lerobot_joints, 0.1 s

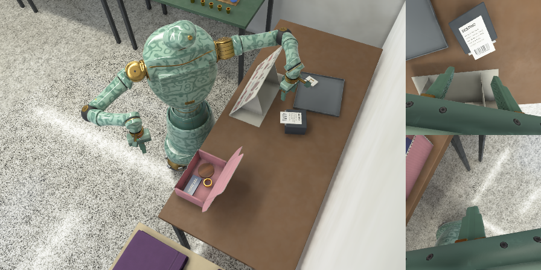R joints 62 66 -42 129 115 -123 95, 446 -310 167, 25 0 -97, 0 -100 1, 0. L joints 132 87 -105 107 145 -132 96, 402 482 241, 0 0 -100, 45 -89 0, 68. Torso joints 259. Base. Camera 1393 -149 1715, -52 8 -85, 28 96 -7
{"right_j1.pos": 62.2, "right_j2.pos": 66.4, "right_j3.pos": -42.5, "right_j4.pos": 129.0, "right_j5.pos": 115.4, "right_j6.pos": -123.0, "right_j7.pos": 95.2, "right_grip.pos": 0, "left_j1.pos": 132.4, "left_j2.pos": 86.7, "left_j3.pos": -105.5, "left_j4.pos": 106.6, "left_j5.pos": 145.0, "left_j6.pos": -132.5, "left_j7.pos": 95.6, "left_grip.pos": 62, "t1.pos": 258.6, "forward.pos": 0.0, "left.pos": 0.0, "turn_left.pos": 0.0}

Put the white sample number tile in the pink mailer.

{"right_j1.pos": 62.2, "right_j2.pos": 66.5, "right_j3.pos": -42.5, "right_j4.pos": 129.1, "right_j5.pos": 115.5, "right_j6.pos": -123.0, "right_j7.pos": 95.2, "right_grip.pos": 0, "left_j1.pos": 132.4, "left_j2.pos": 86.8, "left_j3.pos": -105.4, "left_j4.pos": 106.6, "left_j5.pos": 145.0, "left_j6.pos": -132.5, "left_j7.pos": 95.6, "left_grip.pos": 62, "t1.pos": 258.6, "forward.pos": -26.6, "left.pos": 36.1, "turn_left.pos": 0.0}
